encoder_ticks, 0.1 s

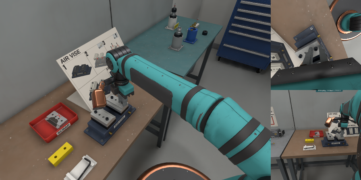R joints 32 -20 117 0 83 -90, 393 -211 969, 0 -1 -100, -84 54 -1, 21. Camera 165 256 1525, 25 -69 -68, -94 -34 0
2416,1823,3376,2046,2988,1025,21

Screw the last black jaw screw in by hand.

2416,1826,3373,2046,2995,621,21
